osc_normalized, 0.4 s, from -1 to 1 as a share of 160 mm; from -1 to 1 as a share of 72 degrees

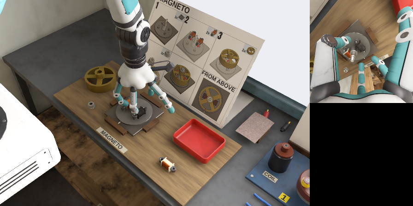R 514 89 95, 0 -1 -100, -100 0 0, 68, tips 0 -53 147, 106 -34 134, 22 29 147, -21 30 147, -106 -34 133. Camera 40 -462 817, 49 50 -71, 70 -71 -1

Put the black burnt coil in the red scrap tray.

[0.001, 0.000, -0.042, 0.000, 0.000, 0.000, 0.14, 0.000, 0.000, 0.000, 0.000, 0.000, 0.000, 0.000, 0.000, 0.000, 0.000, 0.000, 0.000, 0.000, 0.000, 0.000]
